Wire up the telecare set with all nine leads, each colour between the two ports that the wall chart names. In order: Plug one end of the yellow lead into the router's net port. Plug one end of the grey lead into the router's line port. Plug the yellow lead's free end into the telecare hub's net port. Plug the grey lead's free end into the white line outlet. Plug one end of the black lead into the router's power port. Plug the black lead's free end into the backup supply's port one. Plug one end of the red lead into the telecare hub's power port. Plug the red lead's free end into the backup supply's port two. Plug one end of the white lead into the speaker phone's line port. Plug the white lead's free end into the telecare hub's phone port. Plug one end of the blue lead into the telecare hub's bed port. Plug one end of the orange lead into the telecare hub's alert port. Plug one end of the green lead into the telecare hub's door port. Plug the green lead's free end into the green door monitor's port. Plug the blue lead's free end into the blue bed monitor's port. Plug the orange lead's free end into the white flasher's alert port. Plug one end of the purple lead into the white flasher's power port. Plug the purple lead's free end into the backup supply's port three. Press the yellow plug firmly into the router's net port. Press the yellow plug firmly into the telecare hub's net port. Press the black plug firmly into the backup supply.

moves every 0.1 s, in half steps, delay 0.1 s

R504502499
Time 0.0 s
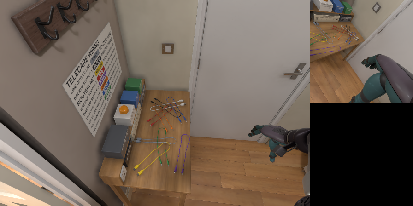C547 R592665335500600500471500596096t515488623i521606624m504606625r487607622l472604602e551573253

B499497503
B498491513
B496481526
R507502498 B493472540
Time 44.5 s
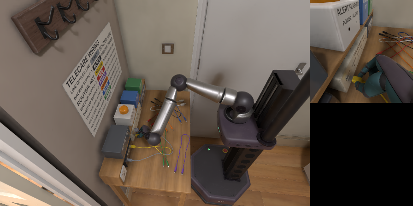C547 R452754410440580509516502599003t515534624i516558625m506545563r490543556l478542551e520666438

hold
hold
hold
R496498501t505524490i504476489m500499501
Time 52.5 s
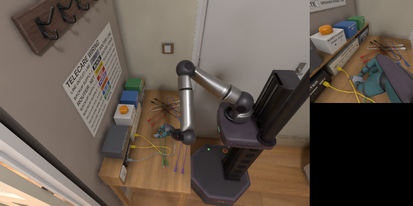C547 R488724389433574499498500600002t516535624i516559625m506545563r490543556l478542551e527641435

R551394413499504535500i502484494l500500499e561384359
R549394411498502540500e572396359
R551396413499504541500t501510497i500489496e582410363
R551396413499504544500t501506499i500493498e588424368
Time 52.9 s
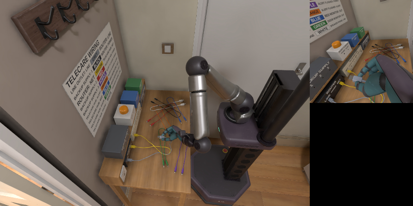C547 R496706373418558500500500600002t516535624i516559625m506545563r490543556l478542551e536621412

R552398414499504544500l501500501e593440378
R552398414501504545500t501507498e594452388
R549398414501504545500i501493498e591466396
R549398411501504545500e589476405
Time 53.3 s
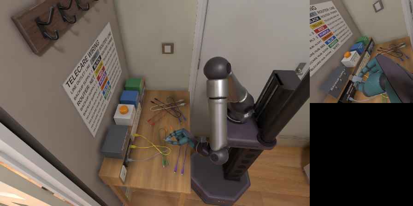C547 R504689359406535502502500600003t516534624i516560625m506545563r490543556l478542551e551610391

R548398410501504542500e586484414
R544408409501504537500e581492419
R515450418500504520500e557508424
R483502431500506500500e530522429
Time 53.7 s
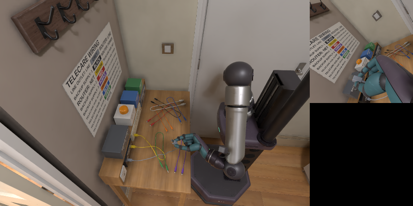C547 R511672343401513505505500600003t516534624i516560625m506545563r490543556l478542551e566606376

R453556457498506479500e502530443
R435590481496504463500t501508497i501491497
R426608501495502453500t501510497i502489496
R425614511496502449500t501512497i502488496
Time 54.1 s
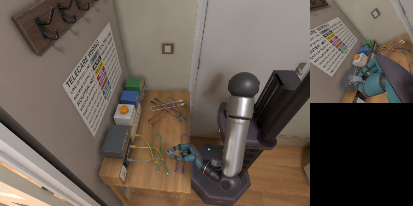C547 R503681336403524508508500600003t516534624i516559625m506545563r490543556l478542551e568610366

R424616513495502448500t501514496i502487495
R424618510495502448500t502516495i503485495
R422618509493502449500t502516494i503485494
R422618509495502451500
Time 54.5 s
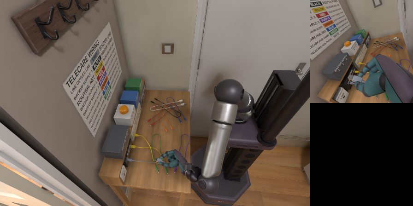C547 R490702338415552509510500599003t516535624i516559625m506545563r490543556l478542551e557617365

R422618511495500453500i502484494
R424620510495500459500
R424620510495500465500
R424620510495502473500
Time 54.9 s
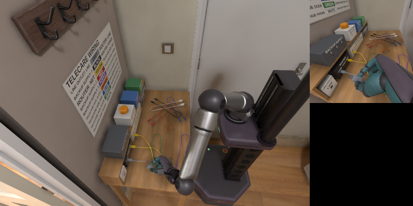C547 R477723339432573508511500599002t516535624i517559625m506545563r490543556l478542551e544629366

R418616510498504482500
R414610509498504490500
R405598509499504496500
R401582510499504499500
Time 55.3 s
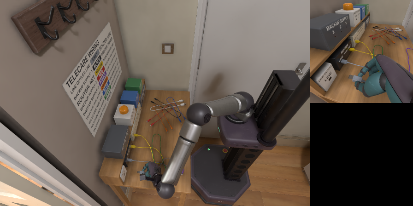C547 R463743340440580509514500599002t516535624i517559625m506545563r490543556l478542551e533647364

R410560510499504501500
R428538508
R458518506
hold
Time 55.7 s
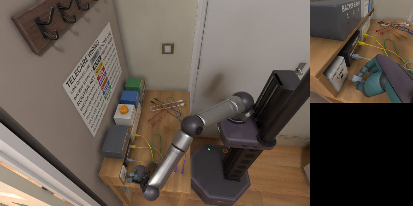C547 R449754341441580510516500599002t516535624i517559625m506545563r490543556l478542551e528666363

Rt502510497i501489496l500500499
Rt502505499i500493498
hold
Rt501506498l500500501
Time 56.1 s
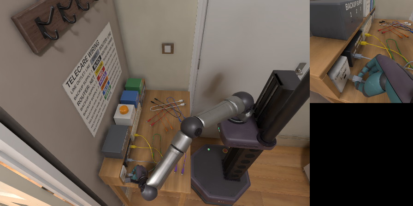C547 R447754342441580509516500599003t517534624i516560625m506545563r490543556l478542550e527668363

R501498501
hold
hold
R496496501503496491500
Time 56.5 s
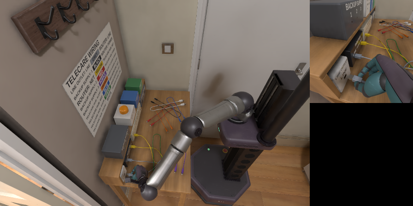C547 R447754342440580509516500599003t517534624i516559625m506545563r490543556l478542551e527668363

R489496503504492484500
R489496503504492484500
hold
hold
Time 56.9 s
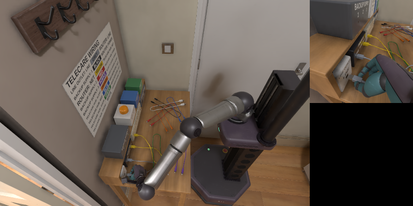C547 R446754342446584509512497599003t517534624i516559625m506545563r490543556l478542551e527670363

hold
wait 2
R501498504501500499500
R500498503503500497500t499507498m500499501
R496498504
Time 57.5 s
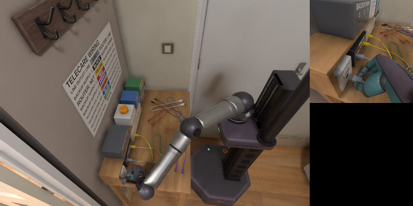C547 R446754342447584509512497599003t517534624i516559625m506545563r490543556l478542551e527670363

R493496502
R492496503
R492498503
R494498503
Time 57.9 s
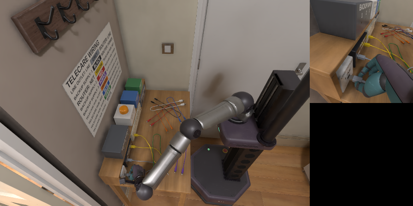C547 R444754342448585510512496599003t516534624i516560625m506544564r490543556l478542551e527672363

R496498504
hold
hold
hold
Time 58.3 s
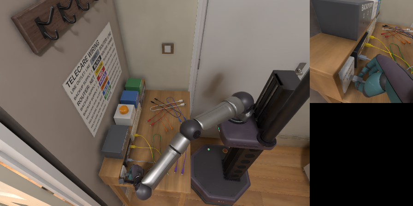C547 R443754342448585510512495599002t516534624i516560625m506544564r490543556l478542551e527674363

Rt501507498i501492497
Rt502511497i502488496
R496496501t503518494i504480492r500500501l501499501
R493496502t504527489i505472487l501500500
